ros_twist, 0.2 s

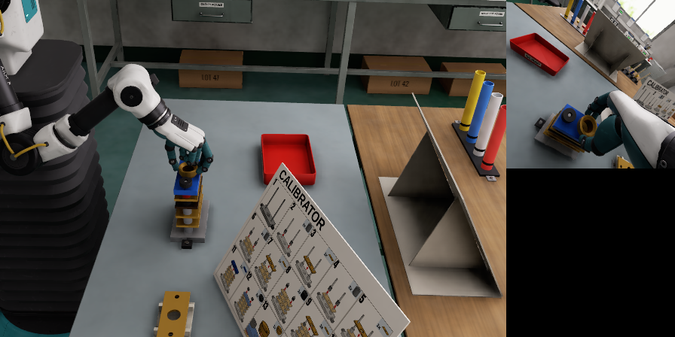R 476 -311 969, 0 0 -100, 100 -4 0, 36, tips 15 19 124, 24 70 125, 6 71 125, -10 41 58, -21 41 52. Base. Camera 593 -1308 1683, 2 81 -58, 100 -1 3

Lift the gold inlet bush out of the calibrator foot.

twist: {linear: {x: -0.005, y: 0.000, z: 0.034}, angular: {x: 0.00, y: 0.00, z: 0.00}}
gripper: {position: 0.021}
thumb: {thumb_x: 0.000, thumb_y: 0.000, thumb_z: 0.000}
index: {index_x: 0.000, index_y: 0.000, index_z: 0.000}
middle: {middle_x: 0.000, middle_y: 0.000, middle_z: 0.000}
ring: {ring_x: 0.000, ring_y: 0.000, ring_z: 0.000}
little: {little_x: 0.000, little_y: 0.000, little_z: 0.000}
cmd_vel: {linear: {x: 0.000, y: 0.000}, angular: {z: 0.00}}
